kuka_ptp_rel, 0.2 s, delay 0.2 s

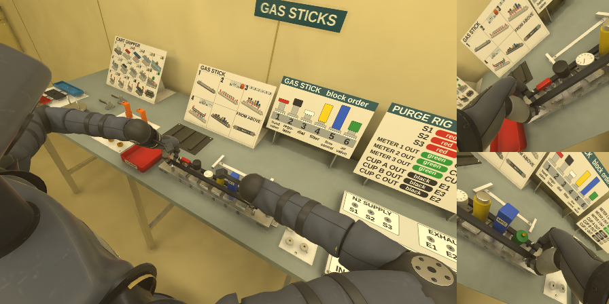R joints 100 50 -113 125 48 -68 87, 497 -172 925, 0 0 -100, 100 0 0, 1, tips 16 35 124, 16 58 125, 6 45 62, -10 43 56, -22 42 51. L joints 70 54 -79 126 43 -81 73, 496 179 924, 0 0 -100, -100 0 0, 1, tips 15 -36 124, 16 -59 125, 7 -45 63, -10 -42 56, -22 -42 51. Torso joints 677. Base. Camera 67 -277 1520, 67 34 -66, 51 -85 8

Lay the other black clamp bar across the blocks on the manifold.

R: PTP_REL {A1 -0.50, A2 -0.08, A3 -0.12, A4 -0.14, A5 -0.61, A6 0.15, A7 0.25}
R: GRIP(0.0)
L: PTP_REL {A1 -0.55, A2 -0.08, A3 -0.26, A4 -0.18, A5 -0.73, A6 0.38, A7 0.18}
L: GRIP(0.0)
